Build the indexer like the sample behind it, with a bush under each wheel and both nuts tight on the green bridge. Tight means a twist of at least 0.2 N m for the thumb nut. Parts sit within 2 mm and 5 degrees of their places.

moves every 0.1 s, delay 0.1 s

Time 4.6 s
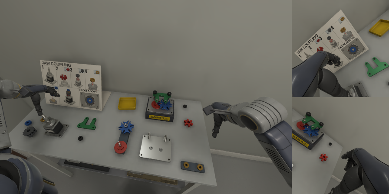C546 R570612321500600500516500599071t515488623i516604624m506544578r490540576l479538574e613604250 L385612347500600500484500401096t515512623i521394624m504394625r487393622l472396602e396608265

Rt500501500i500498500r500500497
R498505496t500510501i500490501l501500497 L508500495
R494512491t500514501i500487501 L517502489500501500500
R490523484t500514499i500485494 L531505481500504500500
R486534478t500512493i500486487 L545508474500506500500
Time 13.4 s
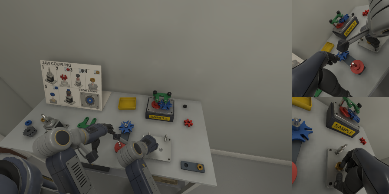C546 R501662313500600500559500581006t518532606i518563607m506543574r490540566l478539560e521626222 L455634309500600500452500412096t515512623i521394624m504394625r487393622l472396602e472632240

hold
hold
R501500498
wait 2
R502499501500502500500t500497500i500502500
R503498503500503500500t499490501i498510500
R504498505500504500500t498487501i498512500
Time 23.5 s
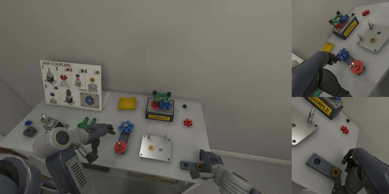C546 R566662293500600500516500599026t516518606i516575608m506543574r490540566l479539560e620593215 L454634309500600500452500412096t515512623i521394624m504394625r487393622l472396602e471632240

hold
R498499500
hold
hold
hold
R500504499t500505500i500495500
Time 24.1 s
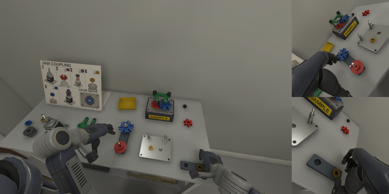C546 R565662293500600500516500599026t516518606i516575608m506543574r490540566l479539560e619594216 L454634309500600500452500412096t515512623i521394624m504394625r487393622l472396602e471632240

R500509499501499500500
R500512499i501495500
R500512499i501495500
R499509499i501495500
R499505499t501502500i501495500
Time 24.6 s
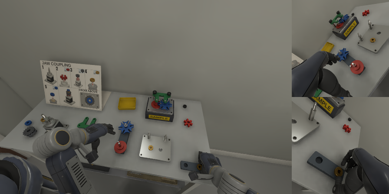C546 R565666293500600500515500599018t516523606i517569608m506543574r490540566l479539560e618595215 L454634309500600500452500412096t515512623i521394624m504394625r487393622l472396602e471632240

Rt501503500i500495500
Rt501504500i500495500
Rt500502500i499500500
Rt500502499i501498499m500500499r500500499l500500499
R500500499t500504498i501495497m500500497r500500497l500500497
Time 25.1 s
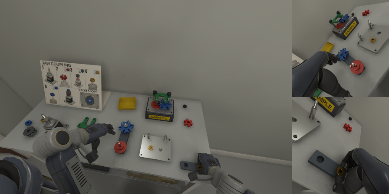C546 R565668293500600500515500599012t517526607i518564608m506543574r490540566l479539560e618596215 L454634309500600500452500412096t515512623i521394624m504394625r487393622l472396602e471632240

Rt500506498i501493497l501500497
Rt500505498m500500497r500500497
Rt500506498i501491497m500500497r500500497l501501497
Rm500500497
Rm500500497r500500497l500500498
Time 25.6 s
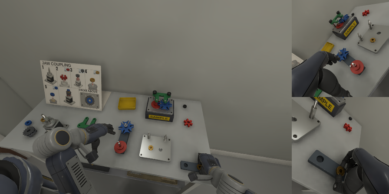C546 R566668293500600500515500599011t517528607i518564608m506543570r490540562l479539556e618596215 L454634309500600500452500412096t515512623i521394624m504394625r487393622l472396602e471632240

Rm500500497r500500497l500500498
hold
R499499499m500500497r500501498l500501498
R499494499
R499489499
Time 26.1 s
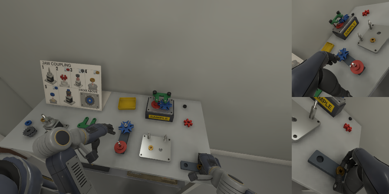C546 R566668293500600500515500599011t517528607i518564608m506543565r490540558l479540553e618596215 L454634309500600500452500412096t515512623i521394624m504394625r487393622l472396602e471632240

R499485500m500501499r499501499l500501499
R498484500
R491480500500499500500
R481477503500498500500m500501499r500501499
R463480508500497500500
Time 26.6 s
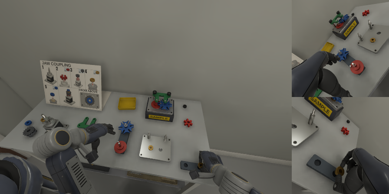C546 R564660293500600500515500599011t517528607i518564608m506544563r490542557l478541551e619594216 L454634309500600500452500412096t515512623i521394624m504394625r487393622l472396602e471632240

R448485514500496500500
R443488519500495499500
R443490523500495499500e456547550
R445491528500495500500e448541545
R449495530501495500500e442537531
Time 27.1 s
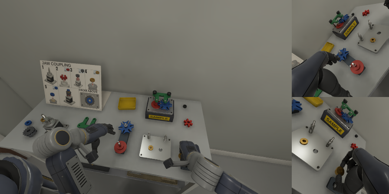C546 R539652302500600500507500600011t517528607i518564608m506545563r490542556l478541551e605615238 L454634309500600500452500412096t515512623i521394624m504394625r487393622l472396602e471632240

R460511525501495500500e455525515
R473527519501496500500e477512507
R488530511501497501500
R497525504501498501500
R501514501
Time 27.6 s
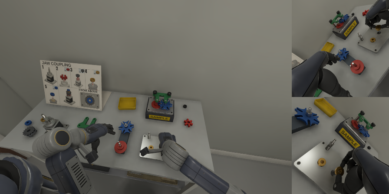C546 R521659313500600499499501600011t517528607i518563608m506545563r490542556l478541551e587626247 L455634308500600500452500412096t515512623i521394624m504394625r487393622l472396602e472632239

hold
hold
hold
R500499499499500501500
R500499500495500503500
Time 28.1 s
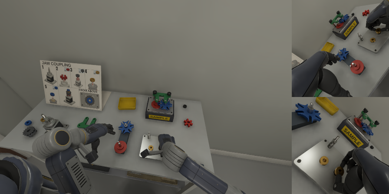C546 R521663314500600500498500600011t517528607i518563609m506545563r490542556l478541551e587626246 L455634308500600500452500412096t515512623i521394624m504394625r487393622l472396602e471632240

R501500500492500504500
R501500500491500504500
R500500500493500503500
R500500500
R500501499
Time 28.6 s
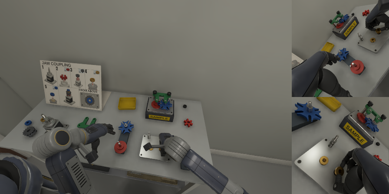C546 R520663314494599487498512599011t517528607i518563609m506545563r490542556l478541551e586626248 L454634308500600500452500412096t515512623i521394624m504394625r487393622l472396602e471632239

R500503499
R500505499
R500505499
R500505499
R500505499
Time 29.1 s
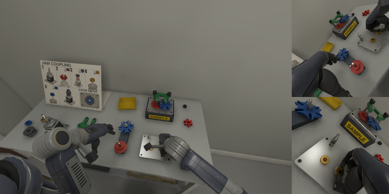C546 R521665314494599487498513599011t517528607i518563609m506545563r490542556l478541551e586626247 L454634308500600500452500412096t515512623i521394624m504394625r487393622l472396602e471632240

R499504499
hold
hold
Rt499504498i501494497r500501500
Rt500502499i501498499r500501500
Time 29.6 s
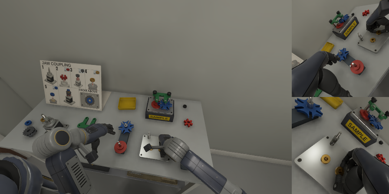C546 R521667314494599487498513599011t517528607i518563609m506545563r490542556l478541551e586626246 L454634308500600500452500412096t515512623i521394624m504394625r487393622l472396602e471632240

Rt500499500i500501500r500499500
Rt500497500i500502500r500499500
Rt500496501i499504500
Rt499495500i499505500
Ri499509499m500499505r500500503l500499501
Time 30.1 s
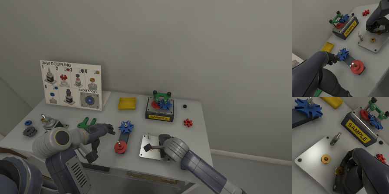C546 R520667314494599487498513599015t517525608i518565608m506545563r490542556l478541551e586626246 L455634308500600500452500412096t515512623i521394624m504394625r487393622l472396602e471632240

Ri499508499m500499506r500499504l500498505
Rt500499499i499506499m500500506r500499507l500499504
Ri500501500m500500506
R500499499m500500505r500499504l501500502
R500496499i500498501m500499504r500500502
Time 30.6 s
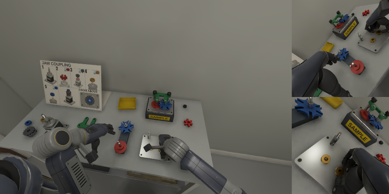C546 R521667314494599487498513599023t516521607i516575607m506544570r490541563l478540555e586626246 L455634308500600500452500412096t515512623i521394624m504394625r487393622l472396602e471632240

R500491499r500500502l500500502
R500484499i500498500m500500501l500500502
R500480499
R500480499
R500483499l500500501
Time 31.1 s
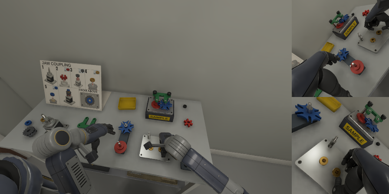C546 R521661314494599487498513599022t516521607i517572608m506543574r490540566l478540558e586626248 L454634308500600500452500412096t515512623i521394624m504394625r487393622l472396602e471632240

R500490499
hold
Rl501499501
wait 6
Lm500501500
Li498500500m500515500r500508501l500501501
Li496500500m500547485r500538496l502520507
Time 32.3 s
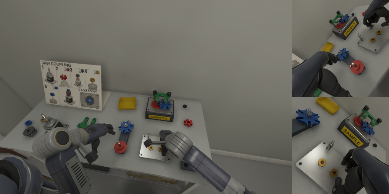C546 R521657314494599487498513599021t516521607i517572608m506544574r490540566l479539560e586626250 L454634308500600500452500412096t515512623i521394624m504394625r487393622l472396602e471632240

Li495500500m501555465r502563471l505552498
Lm502540454r502553451l507562471
Li498500500m502517465r502525452l505540452
Lr501504474l502512464
Ll500499483
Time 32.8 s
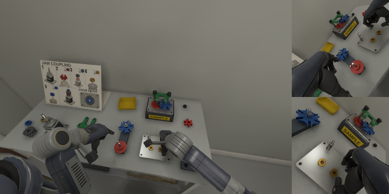C546 R521657314494599487498513599021t516521607i517572608m506544574r490540566l479539560e586626250 L454634308500600500452500412072t515512623i516396624m506455580r489460576l479462577e471632240

Lr500500498
R501495499 L503502500500499500500t500492501i500508501r500500498l500500497
R502485498e503496508 L508506503500496500500t500488501i500511501
R509477494501498499500 L512510506500489500500t500487501i500512501
R523473487503496499500 L514512508500480500500t500487500i500513500
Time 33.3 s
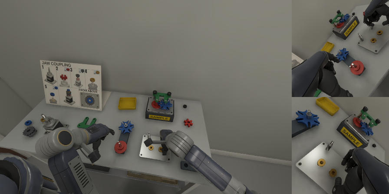C546 R521654314494599487498513599021t516521607i517572608m506544574r490540566l479539560e586625251 L456635309500600500454500411060t515505624i515403625m506457575r490460566l478461560e475631238

R538473481504495499500e536483480 L514512507500474500500t500487500i500514500e544471471
R548477476504495498500e551472470 L514512506501473501500t500487500i500512500e542467471
R553482472504495498500e551466454 L514513506501472501500t500488500i500513500e536464473
R553485471503494498500 L513514507500472500500t500490500i500511500e533464479
R551486472503494498500 L509515506500475500500t500492500i500505500e529466486
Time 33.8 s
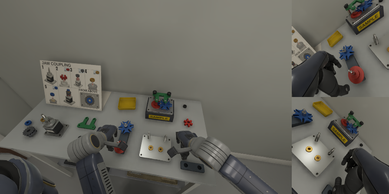C546 R542641304497600494490505599021t516521607i517572608m506544574r490540566l479539560e606614237 L463642314500600500497500400031t515485624i515422625m506457575r490460566l478461560e495616225

R550487473503495498500 L505516504501480501500t500498500i500503500e522472492
R542490477503496499500e513450435 L503512502501487501500t500497500
R530492483e510451456 L501505501t500497499i500505499m500499499
R518495490501499500500e507462476 L499501500t501486497i501515497m500500497r500499498l501499498
Re503482490 Lt500496499i500504499m500499500r500499500l501500500
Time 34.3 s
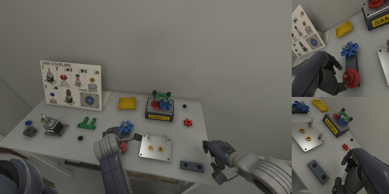C546 R566635292500600500482500598021t516521607i517572608m506544574r490540566l479539560e617589203 L467649316500600500528500404019t515477624i516430625m506457574r490460566l478461560e505604221

Lt499503501i499495501m500500501r500500501
R499499500 Lt499507502
hold
hold
R499500499
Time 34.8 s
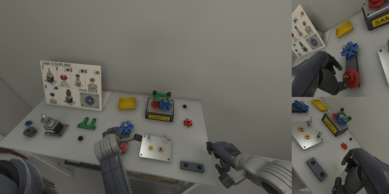C546 R568635291500600500481500598021t516521607i517572608m506544574r490540566l479539560e618584201 L467649316500600500528500404018t515477625i515430625m506456574r490460566l479461560e505604221

L499501500t500494500i500504500
L499506501t500493500
L498511501500501499500t500493500i500505500
L498514500t500494500i500505500
L498514499t500495500i500505500
L499510499t500495500i500505500
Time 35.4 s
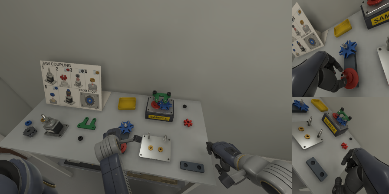C546 R568635291500600500481500598021t516521607i517572608m506544574r490540566l479539560e618584201 L467653317500600500527500404008t515469625i515435625m506457574r490460566l479461560e503606221

R499499499 L499506499t500495500i500505500
L499502500i501505500
Lt500500499
Lt501494498i501504498r500500499
Lt501489497i501508497m500500497r500500497l500500498
L499500499t501486496i501510496
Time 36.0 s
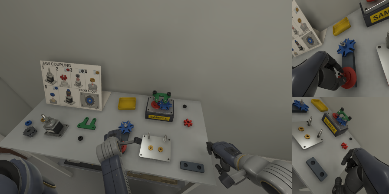C546 R568635291500600500481500598021t516521607i517572608m506544574r490540566l479539560e618584201 L467656317500600500527500404002t515465625i516441626m506457574r490460566l479461560e502606220

Lm500500497r500500497l501500497
Lm500500497r500500497
Lm500500497r500500497l501499497
Lt502488496m500500497r500500497
hold
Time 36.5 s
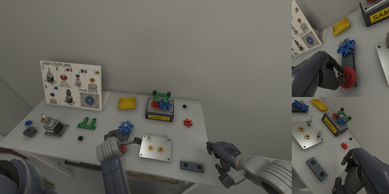C546 R568635291500600500481500598021t516521607i517572608m506544574r490540566l479539560e618584201 L467657317500600500527500404000t515464625i516441625m507456569r490460561l479461555e502606220

Lm500500497r500499497l500500498
hold
L498500500
Lm500500497r499499498l500499498
hold
hold
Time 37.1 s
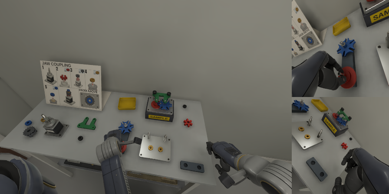C546 R568635291500600500481500598021t516521607i517572608m506544574r490540566l479539560e618584201 L467657317500600500527500404000t515464625i516441625m507456564r490459557l479460552e502606220

L498493500m500499499r500498499l500499499
L498487500
L499483500500503500500
L501482499500508500500
L505482499500518500500e485517503
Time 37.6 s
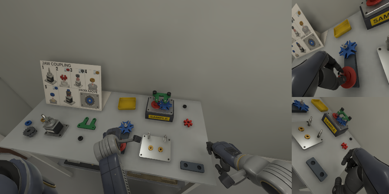C546 R568635291500600500481500598021t516521607i517572608m506544574r490540566l479539560e618584201 L466651317500600500523500403000t515463624i516441625m507455563r490457556l478458551e502607221

L510483499500528500500e476527507
L516488499500533500500e471530510
L520495499500534499500e470528512
L522498499500535499500e470526516
L522498499500535499500e468525520
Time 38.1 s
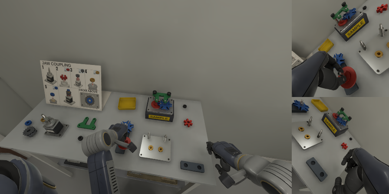C546 R568635291500600500481500598021t516521607i517572608m506544574r490540566l479539560e618584201 L475645317500600500470500405000t515463624i516441625m507455563r490457556l478458551e490619225

L522499499500534499500e465524523
L522499499500533499500e462522526
L519500499500529499500e461519526
L516501499500525499500e463514524
L514502498499523500500e480507522
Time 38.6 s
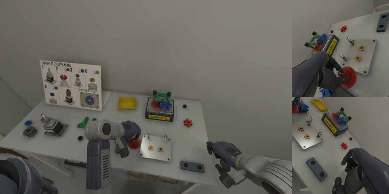C546 R568635291500600500481500598021t516521607i517572608m506544574r490540566l479539560e618584200 L487644317500600501421500438000t515463624i516441625m507455563r490457556l478458551e471631237

L511502498499520500500e504500517
L510501499500516499500e517497514
L511500500500515499500e529493512
L509500500501515500500e555480512
L507500500501512499500e578463512
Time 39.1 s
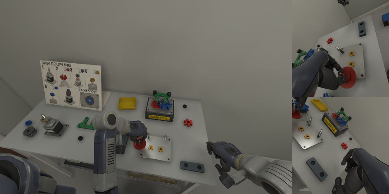C546 R568635291500600500481500598021t516521607i517572608m506544574r490540566l479539560e618584200 L493646317500600500405500469000t515463624i516441625m507455563r490457556l478458551e473632246

L506500497499507499500e561466508
L503499496499503500500e526483504
Le505496501
hold
hold
